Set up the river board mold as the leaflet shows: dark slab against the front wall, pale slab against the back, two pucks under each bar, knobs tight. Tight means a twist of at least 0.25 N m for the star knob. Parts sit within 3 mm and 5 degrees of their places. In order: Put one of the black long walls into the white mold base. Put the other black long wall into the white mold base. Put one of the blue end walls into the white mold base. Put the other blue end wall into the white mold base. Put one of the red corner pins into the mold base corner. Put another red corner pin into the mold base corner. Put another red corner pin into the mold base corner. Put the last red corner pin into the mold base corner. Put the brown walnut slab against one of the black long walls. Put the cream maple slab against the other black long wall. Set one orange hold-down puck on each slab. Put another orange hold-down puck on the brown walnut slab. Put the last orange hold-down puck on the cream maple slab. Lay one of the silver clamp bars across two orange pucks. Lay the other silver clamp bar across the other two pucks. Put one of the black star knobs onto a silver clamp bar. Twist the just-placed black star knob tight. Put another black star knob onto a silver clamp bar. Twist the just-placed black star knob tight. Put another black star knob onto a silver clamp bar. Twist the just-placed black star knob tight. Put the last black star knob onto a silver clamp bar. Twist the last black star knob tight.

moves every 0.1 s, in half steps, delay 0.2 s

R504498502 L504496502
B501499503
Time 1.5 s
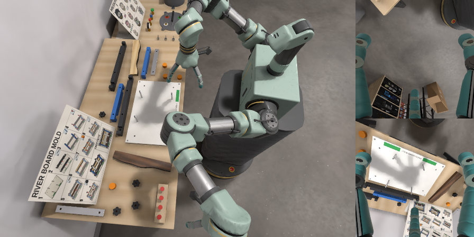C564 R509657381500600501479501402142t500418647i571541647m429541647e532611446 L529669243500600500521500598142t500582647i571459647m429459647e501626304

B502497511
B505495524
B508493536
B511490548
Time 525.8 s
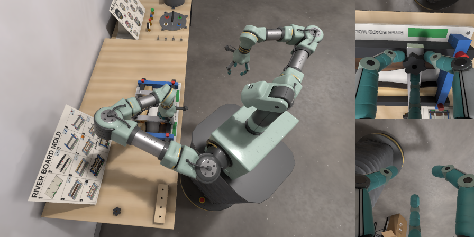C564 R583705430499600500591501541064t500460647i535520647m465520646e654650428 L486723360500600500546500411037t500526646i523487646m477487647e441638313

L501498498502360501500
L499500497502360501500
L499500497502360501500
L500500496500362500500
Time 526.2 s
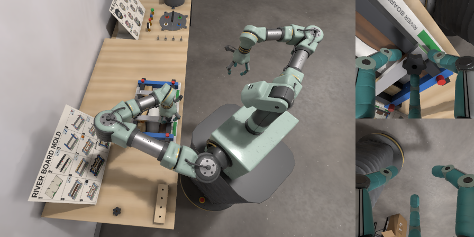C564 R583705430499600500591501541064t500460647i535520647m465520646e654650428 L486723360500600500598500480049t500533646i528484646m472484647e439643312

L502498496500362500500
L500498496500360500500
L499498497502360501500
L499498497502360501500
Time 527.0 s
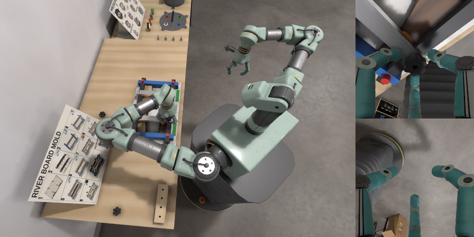C564 R583705429499600500591501541064t500460647i535520647m465520646e654650428 L486723360499600500518500598049t500533646i528484646m472484647e437655311

L499498497500360500500
L500498496500360500500
L499498497502362501500
L499498497502362501500
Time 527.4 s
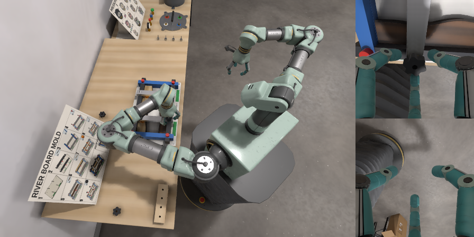C564 R583705430499600500591501541064t500460647i535520647m465520646e654650428 L486723360500600499442501581049t500533646i528484646m472484647e437661310

L501498498500362500500
L502498496500360500500
L502498496500360500500
L499498497500360500500
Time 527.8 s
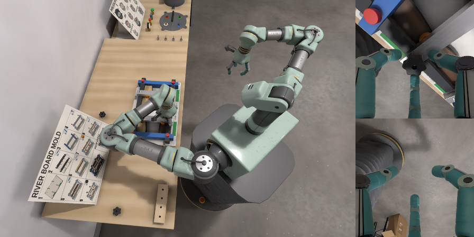C564 R583705429499600500591501541064t500460647i535520647m465520646e654650428 L486723360500600500403500525049t500533646i528484646m472484647e437668310

L499498497500362500500
L499498497500390500500
L501498498500432500500
hold
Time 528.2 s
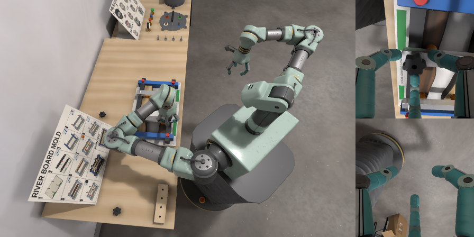C564 R583705430499600500591501541064t500460647i535520647m465520646e654650428 L486723360500600500414500448049t500533646i528484646m472484647e438675310

L499498497
hold
hold
Lt500495500i496502500m505502500
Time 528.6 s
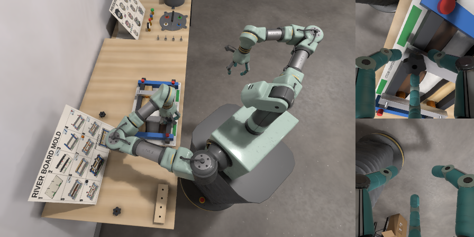C564 R583705429499600500591501541064t500460647i535520647m465520646e654650428 L486723360501600500441500419049t500533646i528484646m472484647e439678311

hold
Lt500495500i496502500m505503500
Lt500495500i496502500m505503500
Lt500495500i496502500m504503500
